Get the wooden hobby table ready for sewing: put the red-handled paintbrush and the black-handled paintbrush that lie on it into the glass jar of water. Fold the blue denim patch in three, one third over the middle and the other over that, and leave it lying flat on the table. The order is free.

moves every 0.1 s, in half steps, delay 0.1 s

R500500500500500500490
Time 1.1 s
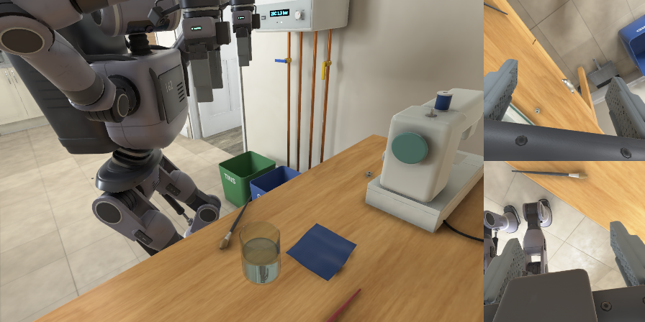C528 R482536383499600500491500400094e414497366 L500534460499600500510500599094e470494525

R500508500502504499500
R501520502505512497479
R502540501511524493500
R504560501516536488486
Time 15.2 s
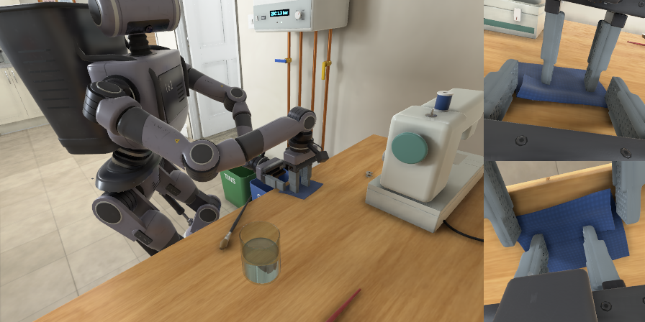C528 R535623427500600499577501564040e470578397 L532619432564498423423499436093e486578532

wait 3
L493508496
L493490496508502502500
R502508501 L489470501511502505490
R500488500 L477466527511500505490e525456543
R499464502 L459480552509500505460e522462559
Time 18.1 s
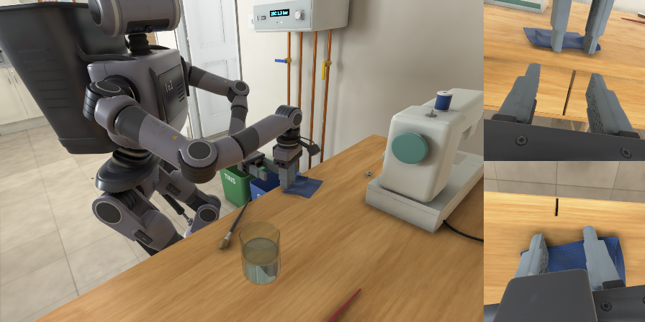C528 R527623434500600499552501585040e469576392 L515623451563507423422500437050e489575551

R515508486501426498500
R517506484501422498500
R517506484500420500500
R517506484500422500500
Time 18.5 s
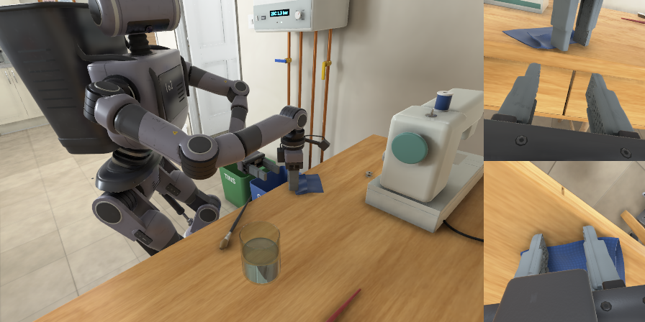C528 R530623432500600500506500600040e470572391 L515623451563507423422500437050e489575551

R517506484500422500500
R521506479500420500500
R524506476500420500500
R527506473500422500500
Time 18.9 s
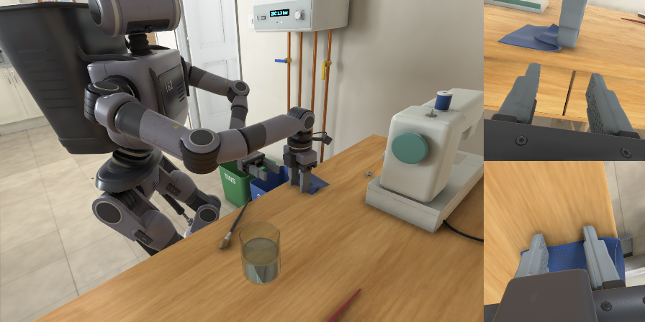C528 R535623427500600500442500582040e472569391 L515623451563507423422500437050e489575551

R530506469500422500500
R528506471500422500500
R522506477498422499500
R512506487498422499500
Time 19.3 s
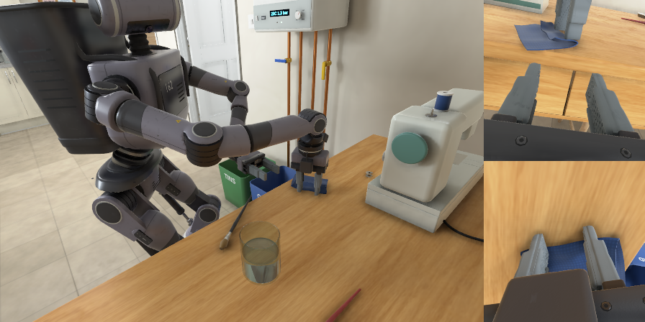C528 R541623421500600500407500536040e474565393 L515623451563507423422500437050e489575551

R505506497498422499500
R495506509498420499500
R488506517498422499500
R483506522500428500500
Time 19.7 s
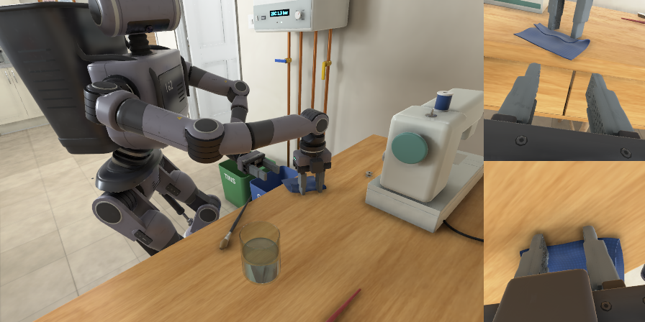C528 R541623422500600500401500484040e475564394 L515623451563507423422500437050e489575551

R480506523500436500500
R483506520500454500500
R487506515500470500500
R493506510500484500500
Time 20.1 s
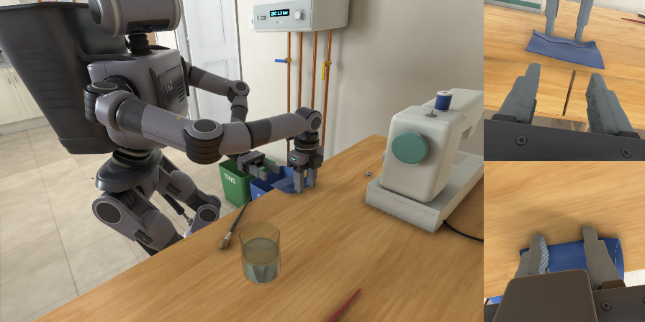C528 R538623426500600500420500440040e474563392 L515623451563507423422500437050e489575551

hold
R498508501
hold
L501504498
R498506499500498500500 L501528490
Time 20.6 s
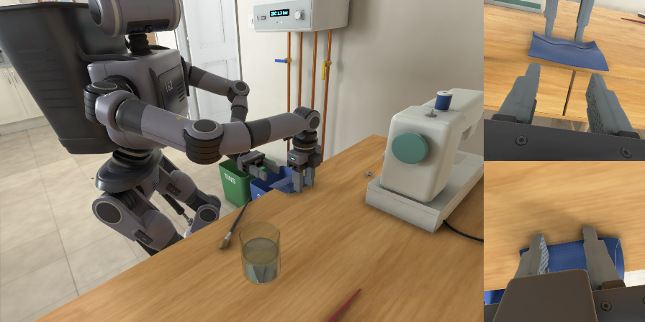C528 R537623427500600500423500437040e474563392 L515623451563507423423500437050e489575551

R498506499500496500500 L503550478
R498506499500496500500 L517548465
R498506499500496500500 L532534457
L536512459
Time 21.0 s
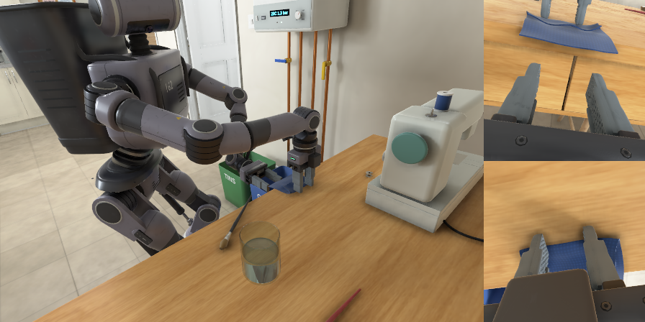C528 R537623427500600500424500434040e474563392 L518632445563507423423500437050e486581545

L530494463
L520478477
L510466488e513476498
L505462497e515472505
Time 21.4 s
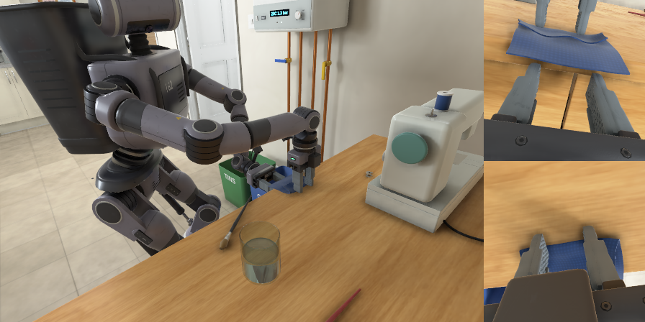C528 R537623427500600500425500434040e474563392 L523629439563507423422500437050e485581538

L502462499e514474508
L501460498e512476508
L501460496e512476508
L504462495e510480503
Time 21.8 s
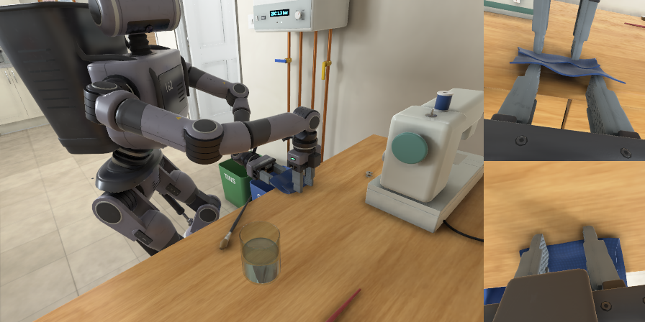C528 R537623427500600500425500434040e474563392 L524620438563507423423500437050e489575540

L506468495e508480502
L509472492
L507476490
L510480486
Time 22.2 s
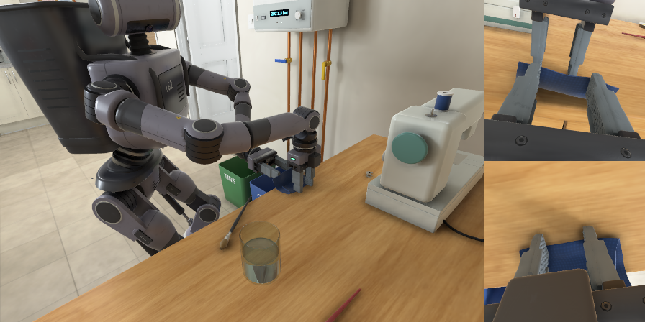C528 R537623427500600500425500434040e474563392 L525614437563507423422500437050e490570540

L513486485
L513492483
L513498483
L513504485
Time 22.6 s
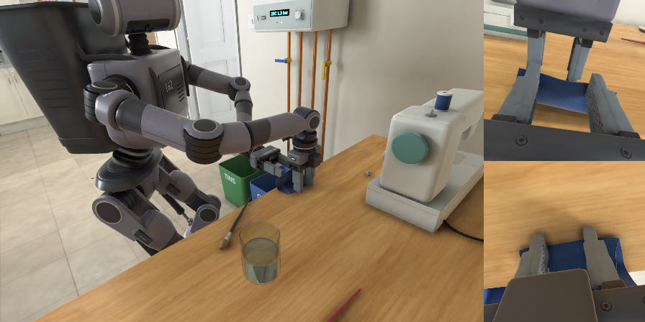C528 R537623427500600500425500434040e474563392 L528611433563507423422500437050e491569538

L510510488
L507516492
L504520495
L500524500
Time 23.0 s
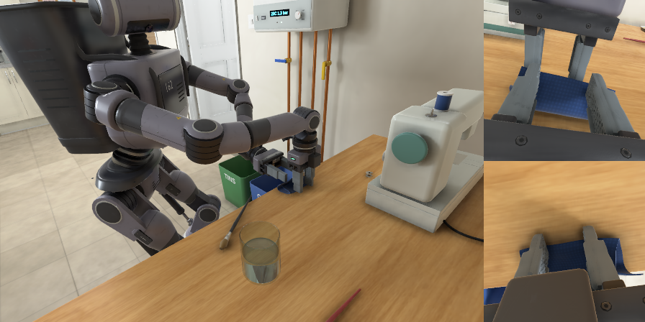C528 R537623427500600500425500434040e474563392 L530613431563507423422500437050e490570535

L497524503
L497516503
hold
hold
